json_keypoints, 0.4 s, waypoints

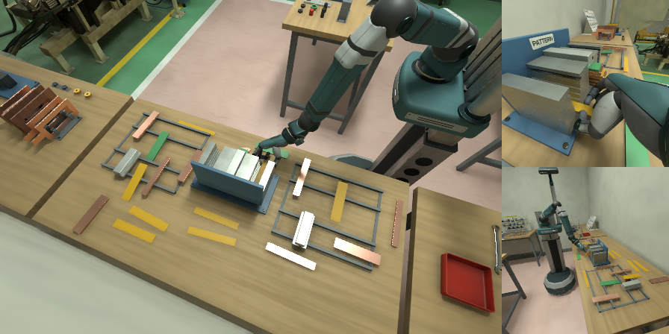R 518 454 42, -1 65 -76, 100 0 -2, 7, tips 17 30 107, 18 61 108, 6 44 67. Base. Camera 390 901 842, 19 -46 -87, -93 -36 -1
{"arm": {"points": [519.2, 375.3, 132.9, 503.8, 453.5, 42.2, 531.2, 453.6, 41.7], "thumb": [17.2, 30.2, 106.5], "index": [18.2, 61.0, 107.9], "middle": [6.4, 44.4, 67.0]}, "base": [0.0, 0.0, 0.000]}

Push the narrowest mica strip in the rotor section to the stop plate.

{"arm": {"points": [520.3, 374.6, 132.7, 504.8, 452.7, 42.0, 532.2, 452.8, 41.5], "thumb": [17.7, 29.4, 107.0], "index": [18.2, 61.9, 108.0], "middle": [6.5, 44.3, 66.9]}}
